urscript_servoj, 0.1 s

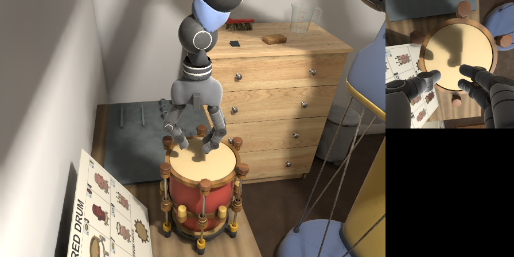R joints 120 7 -122 98 -58 26 13, 743 84 309, -1 0 -100, -97 22 1, 32, tips 0 -28 176, 15 27 177, -15 27 178. Torso joints 742. Base. Camera 889 672 782, -19 -79 -58, -98 21 3
servoj([2.0925, 0.1284, -2.1380, 1.7185, -1.0082, 0.4459, 0.2213])
rq_move(201)
set_thumb([0.000, -0.028, 0.176])
set_index([0.015, 0.027, 0.177])
set_middle([-0.015, 0.027, 0.178])
set_torso([0.742])
set_base([0.000, 0.000, 0.0000])

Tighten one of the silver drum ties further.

servoj([2.1154, 0.0750, -2.2153, 1.6504, -0.9268, 0.4998, -0.1869])
set_thumb([0.000, -0.027, 0.176])
set_middle([-0.015, 0.026, 0.178])
set_base([0.000, 0.000, 0.0002])
